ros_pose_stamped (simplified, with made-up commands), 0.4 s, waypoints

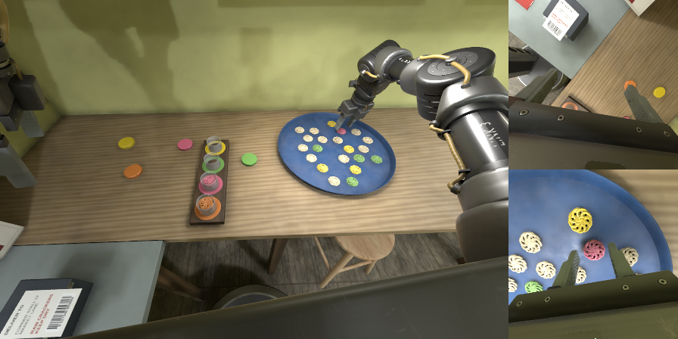R 697 -470 38, 17 4 -99, 17 -98 -1, 48. L 383 305 327, -11 28 -95, 93 36 0, 110. Base. Head -9 52. Camera 125 -12 545, 61 -9 -78, -15 -99 0
right_pose: {position: {x: 0.6970, y: -0.4699, z: 0.0380}, orientation: {x: -0.993, y: -0.086, z: -0.086, w: 0.010}}
right_gripper: {position: 0.0476}
left_pose: {position: {x: 0.3833, y: 0.3048, z: 0.3273}, orientation: {x: -0.558, y: -0.816, z: -0.084, w: 0.125}}
left_gripper: {position: 0.1100}
base: {forward: 0.0000, left: 0.0000, turn_left: 0.000}
head: {pan: -0.151, tilt: 0.900}

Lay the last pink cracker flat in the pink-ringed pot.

right_pose: {position: {x: 0.6970, y: -0.4699, z: 0.0197}, orientation: {x: -0.992, y: -0.086, z: -0.086, w: 0.009}}
left_pose: {position: {x: 0.3833, y: 0.3052, z: 0.3272}, orientation: {x: -0.557, y: -0.816, z: -0.083, w: 0.125}}
